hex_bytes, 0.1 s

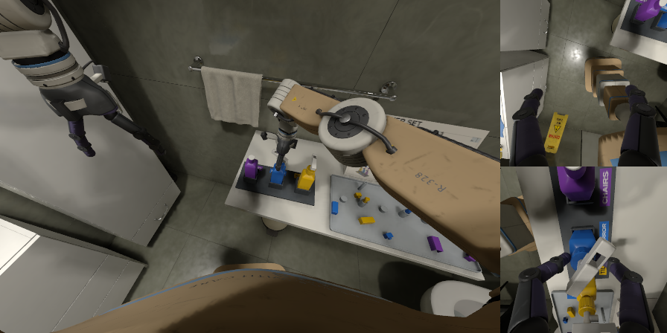R 122 525 419, 0 100 0, 36 0 93, 38, tips 0 -28 145, 0 27 146. L -267 261 242, 0 100 0, 100 0 3, 126, tips 0 75 146, 0 -74 147. Base. Camera 686, 0 79 61, 100 0 0

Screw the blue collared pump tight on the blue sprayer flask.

7FF7FB7F2800800800B09800800800800814802800800800800800800000800800800800800800800800800
